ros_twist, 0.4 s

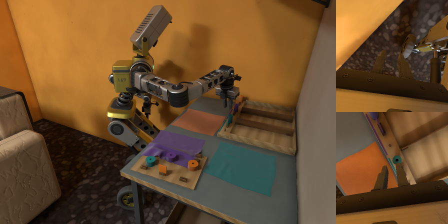R 520 -258 862, 22 21 -95, 71 -70 1, 20. L 30 288 510, -8 14 -99, 11 -98 -15, 30. Base. Camera 173 -1263 1321, 2 90 -44, 100 -3 -1

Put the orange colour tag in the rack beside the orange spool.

right_twist: {linear: {x: -0.155, y: -0.170, z: 0.005}, angular: {x: 0.03, y: -0.15, z: -0.60}}
right_gripper: {position: 0.020}
left_twist: {linear: {x: 0.000, y: 0.000, z: 0.000}, angular: {x: 0.00, y: 0.00, z: 0.00}}
left_gripper: {position: 0.030}
cmd_vel: {linear: {x: 0.000, y: 0.000}, angular: {z: 0.000}}
